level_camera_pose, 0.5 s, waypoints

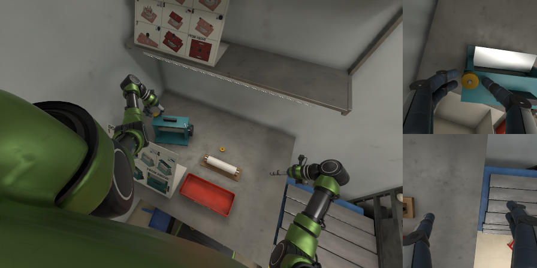R 427 805 261, 8 98 16, 96 -3 -27, 126, tips 0 -75 146, 12 74 147, -12 74 147. L -279 786 645, 0 100 0, 100 0 -8, 42, tips 0 30 145, 12 -28 146, -12 -29 146. Base. Head 26 57. Camera 1808, 0 84 54, 100 0 0
R607701315508598516596497473126t500500500i500500500m500500500 L430696411500600500600500492042t500500500i500500500m500500500 B500500500 E500500

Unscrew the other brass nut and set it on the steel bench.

L431696411500600500582500442042 E499500
